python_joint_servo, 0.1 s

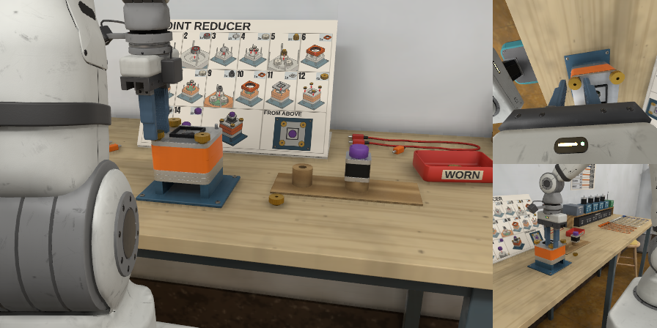R joints -12 8 120 0 51 106, 460 87 120, 0 0 -100, 100 -7 0, 32. Torso joints 405. Base. Camera -222 -220 334, 91 21 -35, 22 -97 -1
arm.servo_j([-0.214, 0.146, 2.100, -0.001, 0.893, 1.851])
arm.gripper.move(0.032)
torso.move(0.405)
base.move(0.000, 0.000, 0.000)

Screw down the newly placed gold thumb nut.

arm.servo_j([-0.213, 0.146, 2.098, 0.001, 0.895, 1.371])
